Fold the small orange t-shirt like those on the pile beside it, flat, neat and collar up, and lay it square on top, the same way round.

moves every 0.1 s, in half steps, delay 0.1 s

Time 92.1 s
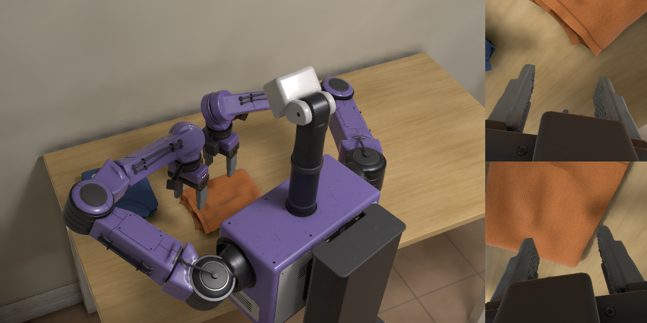C545 R493840585502600499413503550062e569799615 L475840554502600499587498450062e428770486

R469512505499462498500e470526492 L514512488498462497500
R466514504499460498500e466526490 L513512491498460497500e503494500
R465514503500460497500e465522488 L514514492498458497500e501494502
R464518501500458497500 L515518494500458497500e504494502
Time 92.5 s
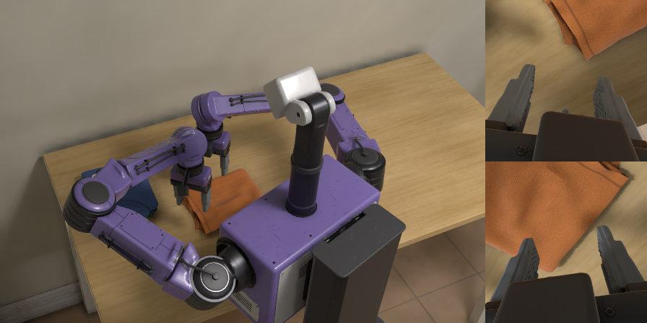C545 R487842586504600498404504528062e563803613 L477842552504600499596496472062e429768485

R464518498500456497500 L517520496500458497500e504494502
R463522497500456497500 L517522496500456497500e505494504
R464522494500456497500 L516522498499456496500
R464524494500458497500 L514522500499458496500
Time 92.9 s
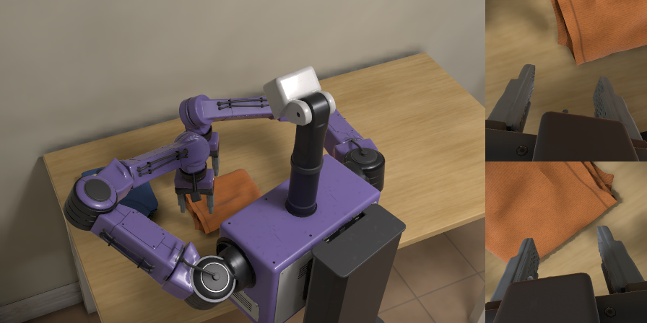C545 R481846586507600499400507502062e556807611 L480846552505600500600495497062e430767486

R465526493500458497500 L514524502501460494500
R470526492502462499500 L514526502502462496500
R471526491502464499500 L512528504502464496500e504500509
R477526492502470499500 L512526504500468497500e504504512
